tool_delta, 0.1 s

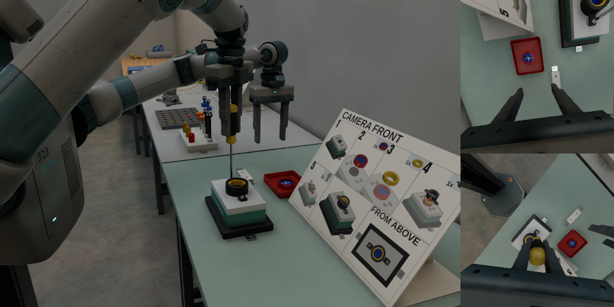R 0 281 863, 0 100 0, 64 0 76, 29. L 124 374 1062, 0 100 0, -96 0 -30, 75. Base. Camera 511, 0 37 93, 100 1 0

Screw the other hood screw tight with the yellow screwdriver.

R500499500500500427490 L500500500500500500500 B500500500
